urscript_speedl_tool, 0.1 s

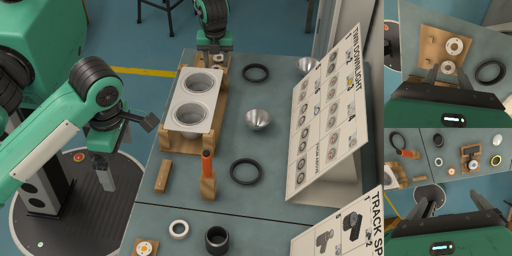R -194 749 599, 0 100 0, -19 0 -98, 110. L 13 1033 1206, 0 100 0, 99 0 -11, 48. Base. Camera 1868, -5 74 67, 100 6 0

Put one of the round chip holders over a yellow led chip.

speedl(in_tool([0.000, 0.000, 0.000, 0.00, 0.00, 0.00]), a=5) # right
rq_move(0) # right
speedl(in_tool([0.002, 0.003, 0.018, 0.00, 0.00, 0.00]), a=5) # left
rq_move(143) # left
set_base([0.000, 0.000, 0.00])
